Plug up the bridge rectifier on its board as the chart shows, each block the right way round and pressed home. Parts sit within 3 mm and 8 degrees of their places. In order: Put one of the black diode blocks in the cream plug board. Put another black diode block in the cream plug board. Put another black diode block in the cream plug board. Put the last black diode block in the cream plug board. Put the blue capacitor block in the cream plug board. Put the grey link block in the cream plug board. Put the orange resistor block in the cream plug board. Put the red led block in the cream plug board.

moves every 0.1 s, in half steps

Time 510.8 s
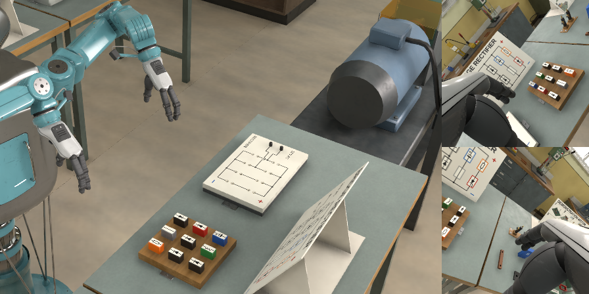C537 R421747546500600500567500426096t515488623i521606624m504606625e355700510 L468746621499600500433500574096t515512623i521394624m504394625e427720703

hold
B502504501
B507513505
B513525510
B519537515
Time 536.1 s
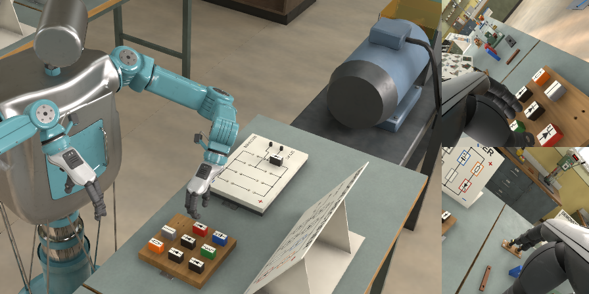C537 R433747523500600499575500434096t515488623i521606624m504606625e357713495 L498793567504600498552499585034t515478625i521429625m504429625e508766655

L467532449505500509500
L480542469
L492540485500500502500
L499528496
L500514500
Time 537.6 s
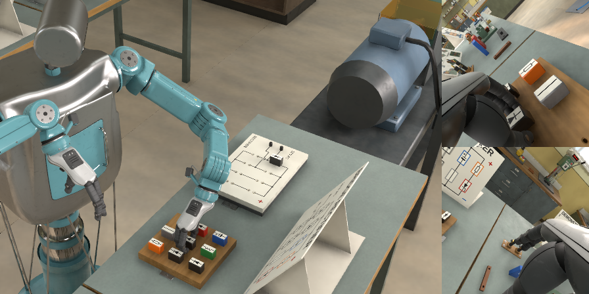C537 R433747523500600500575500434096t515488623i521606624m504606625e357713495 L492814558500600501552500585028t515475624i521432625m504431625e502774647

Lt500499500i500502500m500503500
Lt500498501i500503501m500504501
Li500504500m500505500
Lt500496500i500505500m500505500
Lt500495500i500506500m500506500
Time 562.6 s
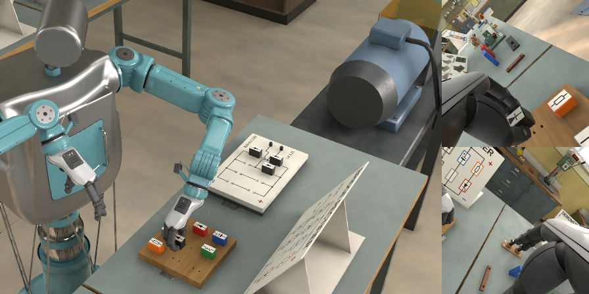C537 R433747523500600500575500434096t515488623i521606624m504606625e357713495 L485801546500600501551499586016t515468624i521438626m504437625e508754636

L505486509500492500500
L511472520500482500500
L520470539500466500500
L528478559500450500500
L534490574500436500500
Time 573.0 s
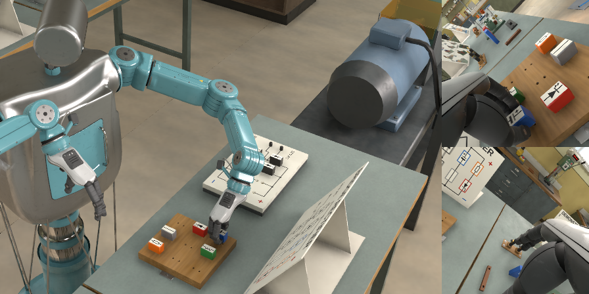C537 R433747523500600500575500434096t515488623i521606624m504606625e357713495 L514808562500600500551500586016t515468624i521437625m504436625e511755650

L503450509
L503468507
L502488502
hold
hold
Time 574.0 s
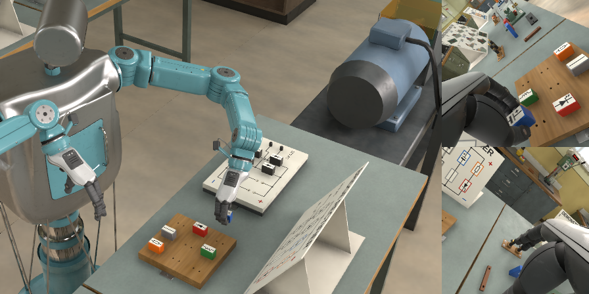C537 R433747523500600500575500434096t515488623i521606624m504606625e357713495 L517796568500600501529499596016t515468624i521437625m504436625e513748661

L523496550500428500500
L525498550500426502500
L525500550500424502500
L525502552500424502500
L525500552500424500500
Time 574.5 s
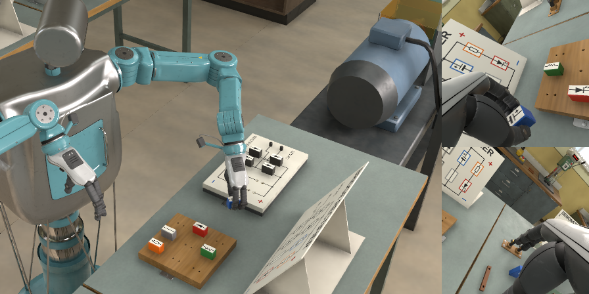C537 R433747523500600500575500434096t515488623i521606624m504606625e357713495 L523795582499600500461500592016t515468624i521437625m504436625e511745677

L525500552500424500500
L525500552500424500500
L525500552500424500500
L527500552500422500500e501498496
L527500552502422500500e503498490
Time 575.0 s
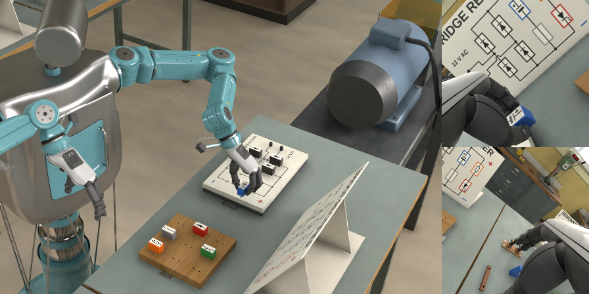C537 R433747523500600500575500434096t515488623i521606624m504606625e357713495 L530795597499600499410500544016t515468624i521437625m504436625e509745682

L525500550502424500500e504502484
L525502550502424500500e505506481
L525500552502424500500e505506479
L525500552502424502500e505506479
L525502552502424502500e505506481
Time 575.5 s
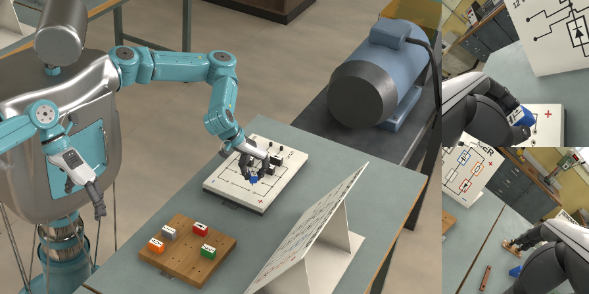C537 R433747523500600500575500434096t515488623i521606624m504606625e357713495 L537795611500600499403500474016t515468624i521437625m504436625e510746678

L525502550502424500500e505506481
L523502550502426500500e505500481
L522508546502432500500t502485496e506484485
L518514539500442500500e506476489
L514526528500458500500e503486492
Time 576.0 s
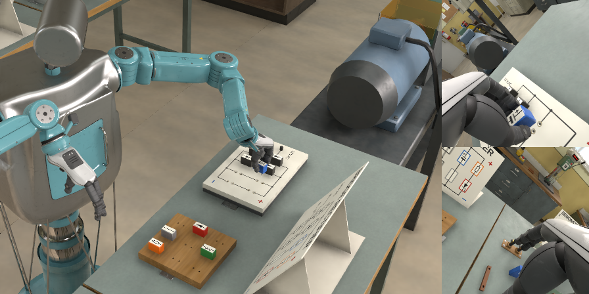C537 R433747523500600500575500434096t515488623i521606624m504606625e357713495 L544797624500600499439499421016t516468624i521437625m504436625e512744674

L507538519500474500500e501502494
L503542509e501510494
L502538502
L500524500500500500500
hold
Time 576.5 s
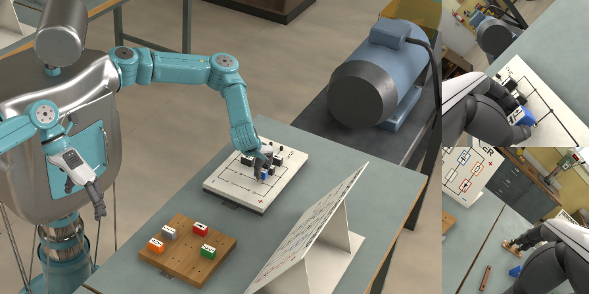C537 R433747523500600500575500434096t515488623i521606624m504606625e357713495 L545806626500600499449500414016t516468624i521437625m504436625e512746673

hold
hold
L500502500
L500506502
L500510502
L500514500
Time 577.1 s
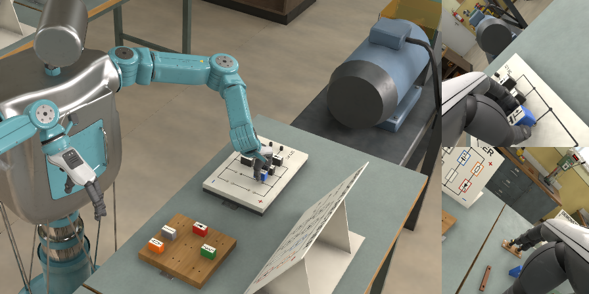C537 R433747523500600500575500434096t515488623i521606624m504606625e357713495 L545807626500600499449499414016t516468624i521437625m504436625e512746673

L500510500
hold
hold
L500512500t502483494i500511496m500507497
L500522500t502482494i499512496
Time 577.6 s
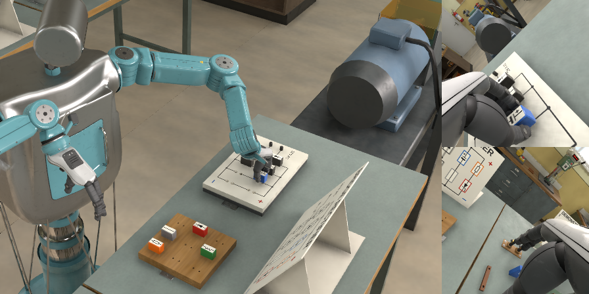C537 R433747523500600500575500434096t515488623i521606624m504606625e357713495 L545809626500600499449499414016t516467624i521437625m504436625e512747673

L500520500t502482493
L500514500t502481493
L500514500
hold
hold
L498508500t501491497i500506498m500504499
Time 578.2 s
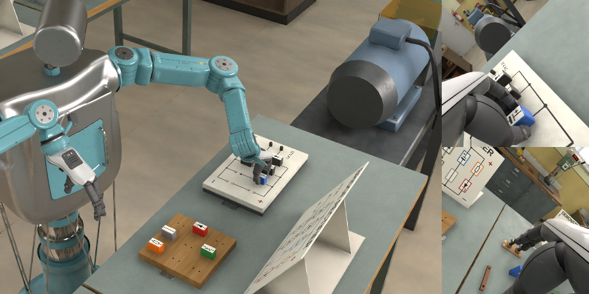C537 R433747523500600500575500434096t515488623i521606624m504606625e357713495 L545811626501600499448500414015t515467624i520437625m504437625e511748672

L498504500t501500500i500501500m500501500
L500502500t500501500i500499500m500499500
L498496500t500501500i500498500m500498500
L500478500t500502500i500498500m500497500
L500460500t500503500i500498500m500497500
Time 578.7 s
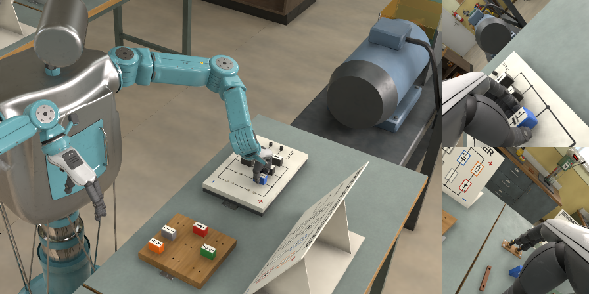C537 R433747523500600500575500434096t515488623i521606624m504606625e357713495 L545808626500600499449499414021t515470624i521434625m504434625e512747673

L495452495500508500500t500507500i500494500m500495500
L485458490500518500500i500496500
L475466478500534500500t500505500i500497500
L465476466502550500500e499486510
L454488457502564500500e499488506
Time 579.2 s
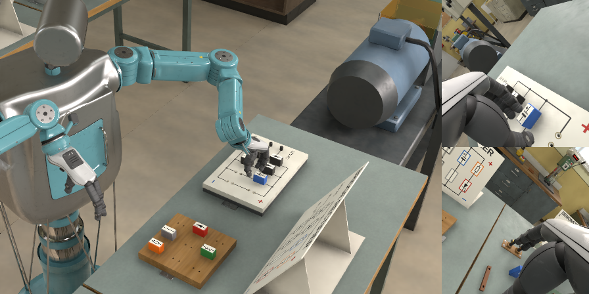C537 R433747523500600500575500434096t515488623i521606624m504606625e357713495 L538799621500600500425500434033t515477624i521429625m504429625e511743675

L449498450500572500500e499492510
L447502450500574502500e498496514
L447500452500574502500e496498512
L445502451500576500500e496498512
L445502449498576500500e496496512
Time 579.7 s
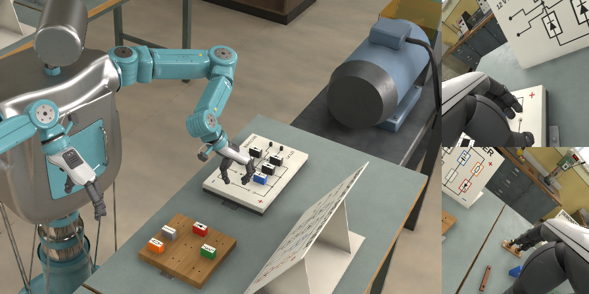C537 R433747523500600500575500434096t515488623i521606624m504606625e357713495 L523799607500600500400500499033t515477624i521429625m504429625e511742678

L445500449498574502500
L445500451500574502500
L445500451500576502500
L447500450500576502500
L447500450498574502500e501494496
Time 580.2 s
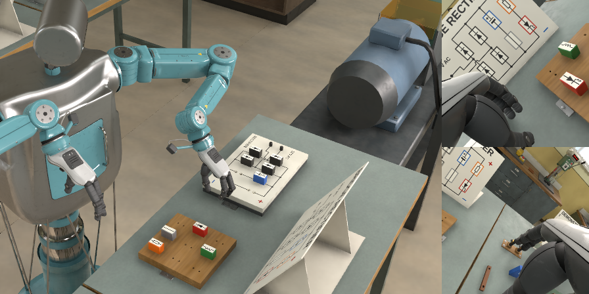C537 R433747523500600500575500434096t515488623i521606624m504606625e357713495 L508799594500600501424499565033t515477624i521429625m504429625e510742680

L447500448498574502500e503492490
L447500450500576500500e505494481
L445500449500576500500e508494475
L445500449500576502500e509492467
L447500450500574502500e510492459
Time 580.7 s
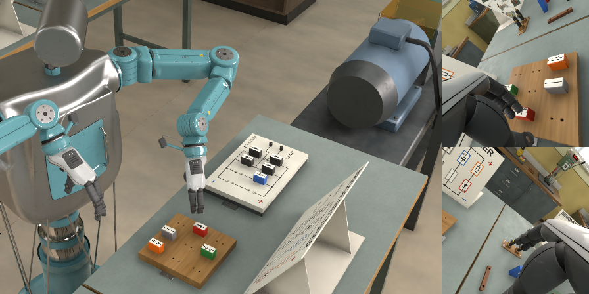C537 R433747523500600499575500434096t515488623i521606624m504606625e357713495 L493799580500600501485499599033t515477624i521429625m504429625e512740673

L447500450500574502500e510490447
L447502450500574502500
L452502454498568502500
L459506462498558502500
L472512474500542500500
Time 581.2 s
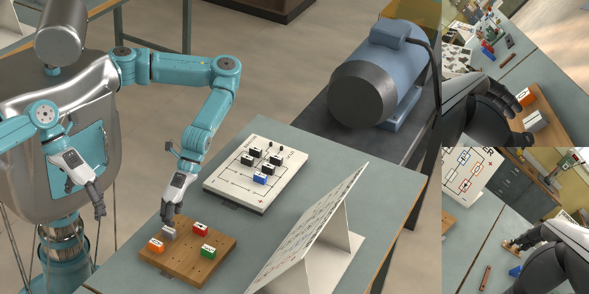C537 R433747523500600500575500434096t515488623i521606624m504606625e357713495 L480800568500600501544500590033t515477624i521429625m504429625e514739658

L482518483500526500500
L491514493500512500500
hold
hold
L500516500
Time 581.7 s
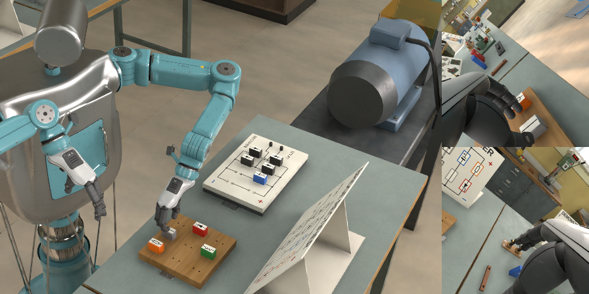C537 R433747523500600500575500434096t515488623i521606624m504606625e357713495 L479803567500600501551500586033t515477624i521429625m504429625e514741653

L498534500500502500500t500498500i501502500m500502500
L498546500t500497500i500502500m500501500
L498548500t500499500i500501500m500501500e497520491
L498534500t500499500i500501500e499510496
L500518500t500493499i500504499m500503500
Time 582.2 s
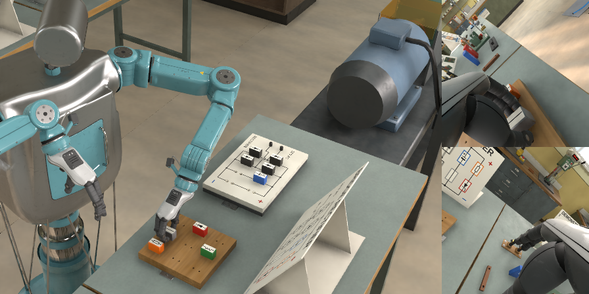C537 R433747523500600500575500434096t515488623i521606624m504606625e357713495 L478813567500600501552499585029t515475624i521431625m504431625e513745652

Lt499500500i501500500m500500501
Lt500495499i500503499m500502499
Lt500501501i500500501m500502500
Lt500498501i500503501m500505500
Lt500498501
Lt500496500i500505500m500505500
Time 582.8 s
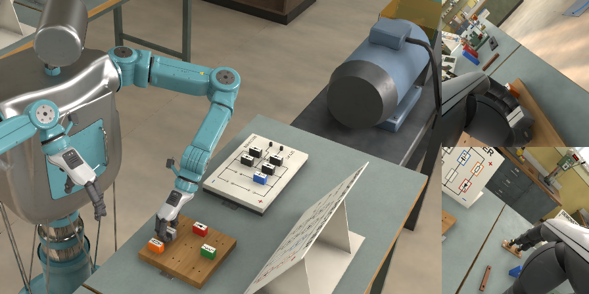C537 R433747523500600500575500434096t515488623i521606624m504606625e357713495 L478813567500600501552500585021t515471625i521434626m504435625e513746652

Lt500495500i500506500m500499500
Lt500495500i500501500m500499500
Lt500495498i500505498m500503498
Lt501489496i499509496m500506498
Lt501484494i499514495m500508497
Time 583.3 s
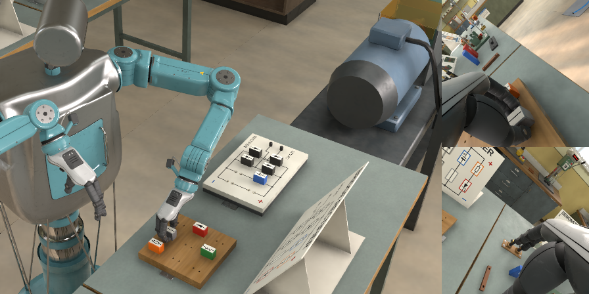C537 R433747523500600500575500434096t515488623i521606624m504606625e357713495 L478813567500600501552500585017t515468624i521436625m504436625e513746652

Li499512496m500506498
hold
L500496502
L500490500
L500474500
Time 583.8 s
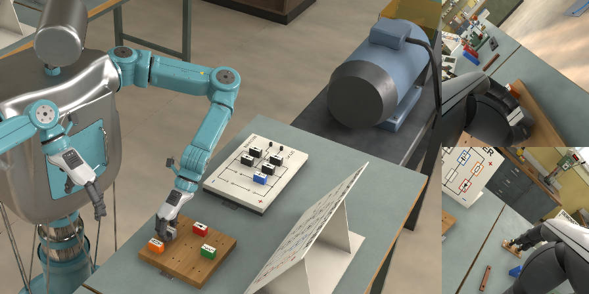C537 R433747523500600500575500434096t515488623i521606624m504606625e357713495 L478813567500600501552499585016t515467624i521437625m504436625e513745652

L500458502
L501448504
L503450507
L503468505
L502488502
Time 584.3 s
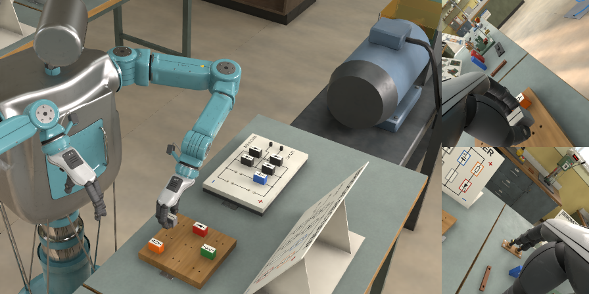C537 R433747523500600500575500434096t515488623i521606624m504606625e357713495 L479801568500600501552500585016t515468624i521437625m504436625e514740654

hold
hold
L506484511
L519470525
L535470548
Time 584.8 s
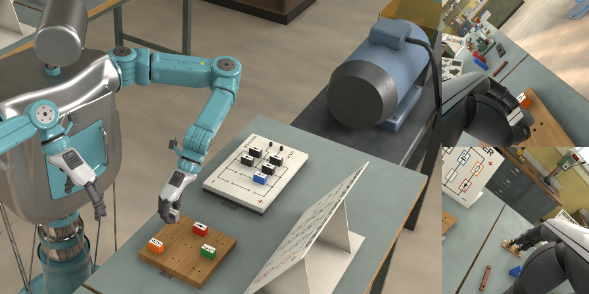C537 R433747523500600500575500434096t515488623i521606624m504606625e357713495 L480798570500600501552500585016t515468624i521437625m504436625e514739658

L550480570e496486584
L564490588e487490599
L572498600e478498608
L576500604e469504603
L575502606e464504596
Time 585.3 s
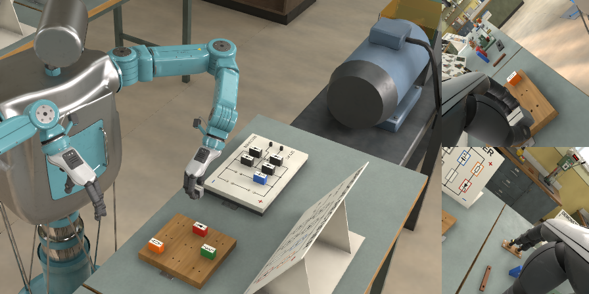C537 R433747523500600500575500434096t515488623i521606624m504606625e357713495 L498795594500600500552500585016t515468624i521437625m504436625e509738684

L575502606e461498585
L576502604502498500500e463496569
L579500605
L577502605
L569508595
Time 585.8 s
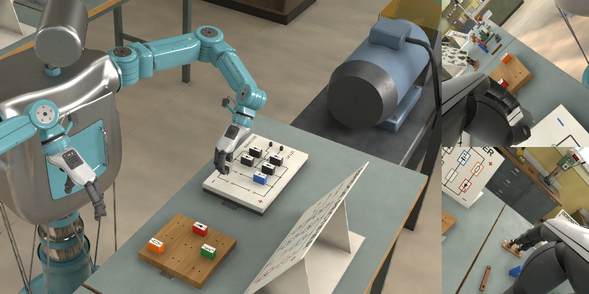C537 R433747523500600500575500434096t515488623i521606624m504606625e357713495 L519795623500600500551500586016t515468624i521437625m504436625e499737702

L559514580
L540528557
L523540534
L512542516
L503538505
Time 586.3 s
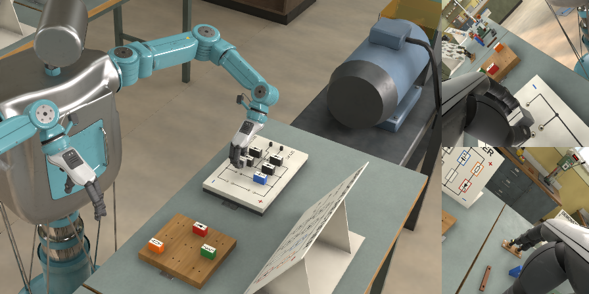C537 R433747523500600500575500434096t515488623i521606624m504606625e357713495 L528803636499600500551500586016t515468624i521437625m504436625e497738705

L498524500
hold
hold
hold
L502504502500502500500
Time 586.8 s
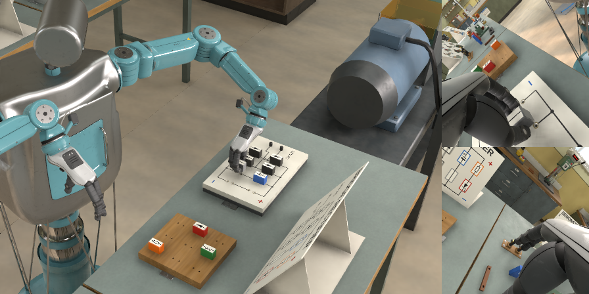C537 R433747523500600500575500434096t515488623i521606624m504606625e357713495 L528806636500600501552499586016t515468624i521437625m504436625e498739705

L501508504500504500500
L499512504
L500514502
L500510500
L500504500
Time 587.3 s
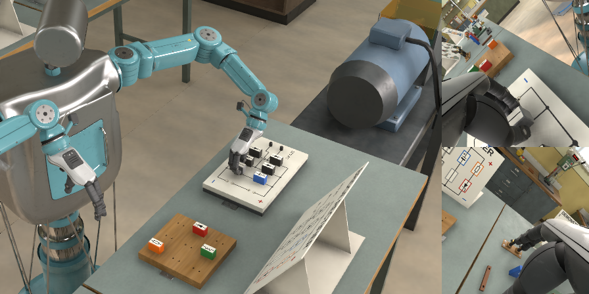C537 R433747523500600500575500434096t515488623i521606624m504606625e357713495 L528809637500600501553500585016t515468624i521437625m504436625e498739704

hold
hold
L500510500t502482494i499514496
L500520500t502481493m501507498
L500520500
L500514500i500514495
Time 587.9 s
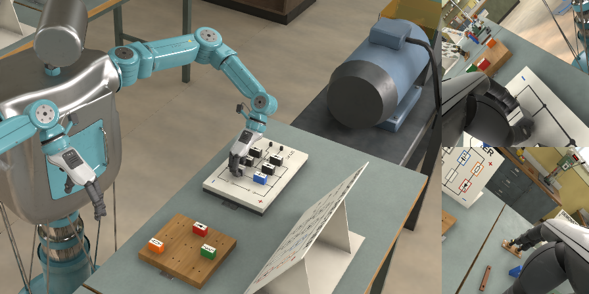C537 R433747523500600500575500434096t515488623i521606624m504606625e357713495 L528811637500600500553500585015t515468624i521437625m504437625e498740703

Lm500506498
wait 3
L500508502t501490497i499506498m500503499
L500506502t500499500i500500501m500501500
L500502502t500501500i500499500m500499500
L502498502t500501500i500498500m500498500
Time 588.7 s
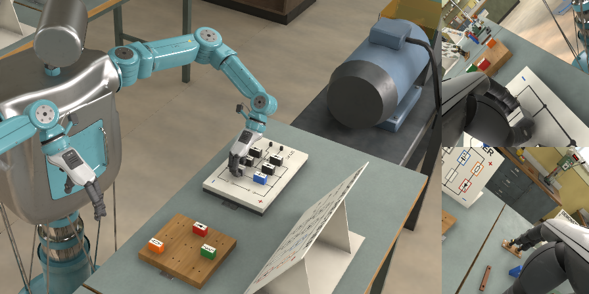C537 R433747523500600500575500434096t515488623i521606624m504606625e357713495 L528811637500600501553500585018t515470624i521437626m504436625e498740704

L502480502t500502500m500498500
L500460500t500503500i500498500m500497500
L491452491t500507500i500494500m500494500
L483456477i500493500
L470468455i500496500
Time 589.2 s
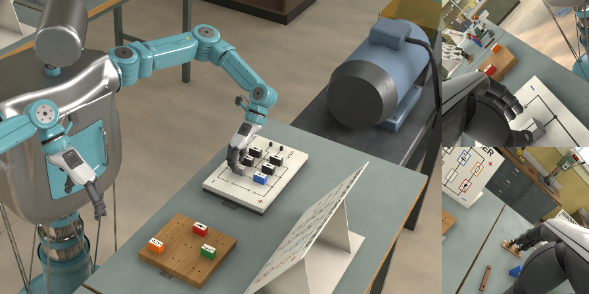C537 R433747523500600500575500434096t515488623i521606624m504606625e357713495 L526802635500600501553499585031t515476624i521430626m504430625e497738705

L457478435
L446488417
L439496408e525500465
L433500405e531498452
L433498405e532498446
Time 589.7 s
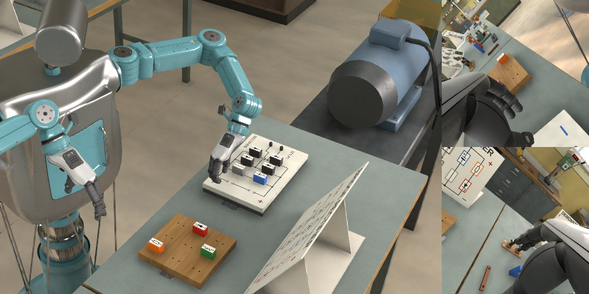C537 R433747523500600500575500434096t515488623i521606624m504606625e357713495 L512799613500600501553499585033t515477624i521429626m504429625e503738697

L433498405e533502438
L435498405e533502430
L435500405498498500500e530504420
L433500405e527502413
L433502407e524498408
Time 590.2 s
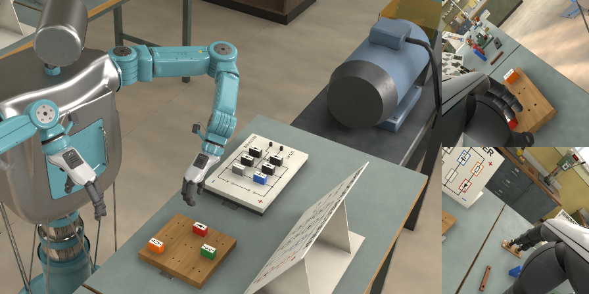C537 R433747523500600500575500434096t515488623i521606624m504606625e357713495 L493799587500600501552499585033t515477624i521429626m504429625e512739676

L435502405
L435500403
L435498405
L442502415e494498402
L450506428
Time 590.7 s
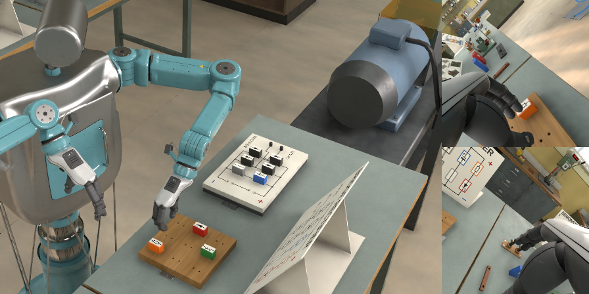C537 R433747523500600499575500434096t515488623i521606624m504606625e357713495 L476799562500600501552499585033t515477624i521429626m504429625e513738648

L465512448
L480518469
L492512487
hold
L500500500
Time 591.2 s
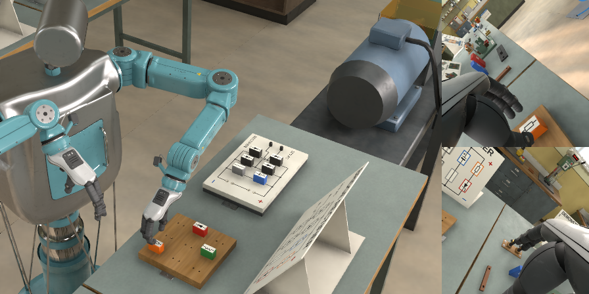C537 R433747523500600500575500434096t515488623i521606624m504606625e357713495 L470802554500600501552499585033t515477624i521429626m504429625e511740639

hold
L500504500
L500518498
L501532496t500498500i500502500m500502500
L500544498t500496500i500504500
L500548498t500499500i500503500m500502500
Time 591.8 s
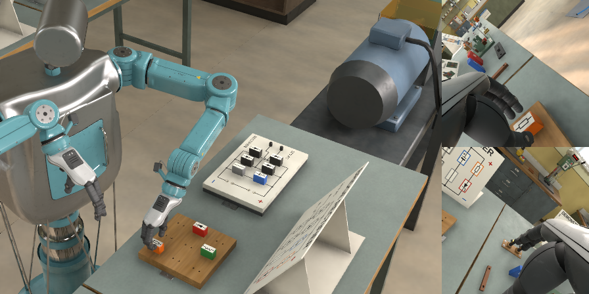C537 R433747523500600500575500434096t515488623i521606624m504606625e357713495 L471808554500600501552500585030t515475624i521431626m504430625e511744638

L498536500t500498500
L500518500t501493499i500505499m500503499
Lt500499500i500502500m500501500
Lt500494499i500505499m500503499
L500500500t499501501i500502501m500502501
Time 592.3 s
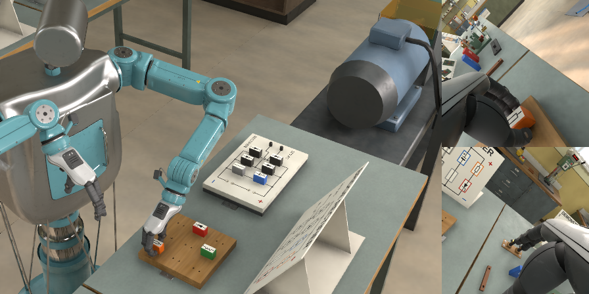C537 R433747523500600500575500434096t515488623i521606624m504606625e357713495 L470813554500600501552500585022t516471624i521435625m504433625e510746637

Lt500498500i500499500m500504500
Lt500503501i500499500m500504501
Lm500505500
Lt500498500i500503500m500501500
Lt501491497i500507498m500502498
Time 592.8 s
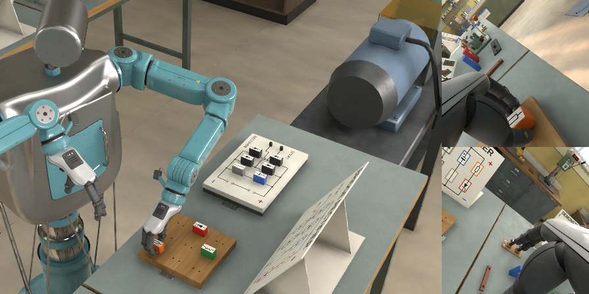C537 R433747523500600500575500434096t515488623i521606624m504606625e357713495 L470813553500600500552500585021t515472624i521435625m504436626e510746637

Lt501485496i499510497m501504498
L502496500t501485496i499510497m501505498
L502490500t501486496i499510497e502486500
L500474500i500511497m500506498
L500460502
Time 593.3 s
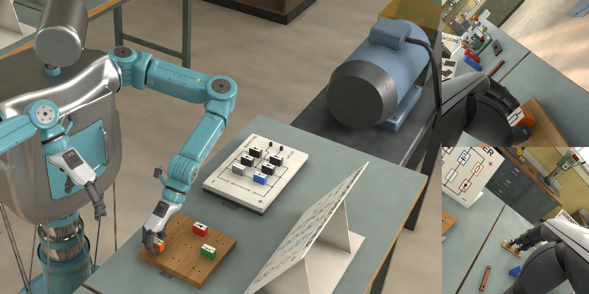C537 R433747523500600500575500434096t515488623i521606624m504606625e357713495 L470810553500600500552500585016t516468624i521437625m505437625e511744637

L503450505
L505450505
L506468503
hold
hold
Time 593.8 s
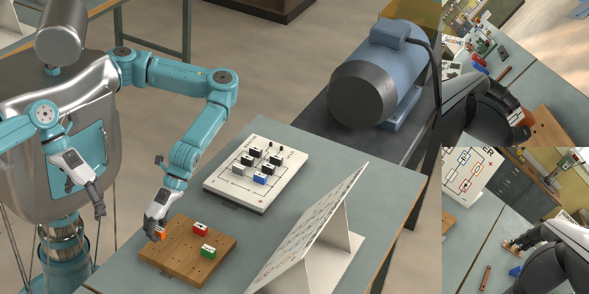C537 R433747523500600500575500434096t515488623i521606624m504606625e357713495 L472801554500600500552500585016t515468624i522438625m504437625e512740639

hold
L509484507
L521470519
L539470536
L557478555
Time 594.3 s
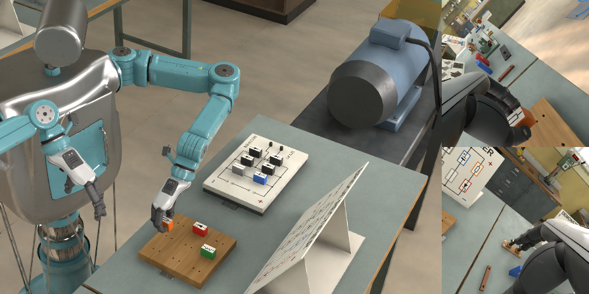C537 R433747523500600500575500434096t515488623i521606624m504606625e357713495 L478796560500600500552500585016t515468624i522438625m504437625e513738645

L573488569e508494584
L584498577e503498589
L585502579e497504589
L585502579e492506582
L587502580e487506575
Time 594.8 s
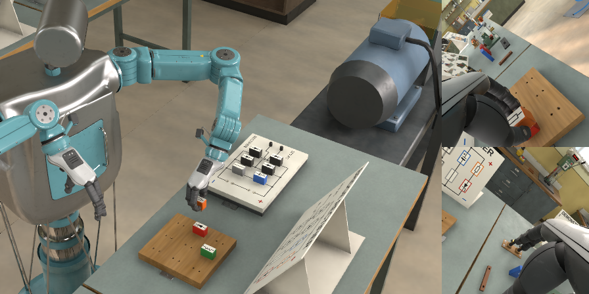C537 R433747523500600500575500434096t515488623i521606624m504606625e357713495 L500795581500600500552500585016t515468624i522438625m504437625e513738669

L585502579e486500565
L585500579
L586498577
L586498577
L583500579502498500500
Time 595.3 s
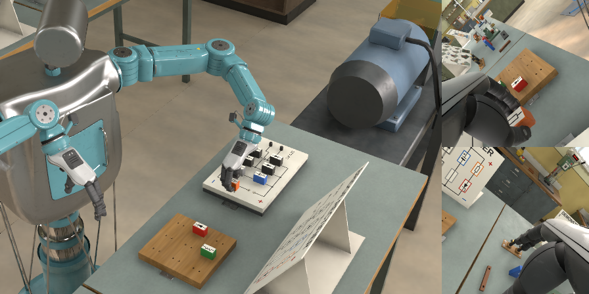C537 R433747523500600500575500434096t515488623i521606624m504606625e357713495 L524795602500600500552500585016t515468624i522438625m504437625e509739684

L576506572
L566514560
L546528543
L528540526e500504498
L512544512
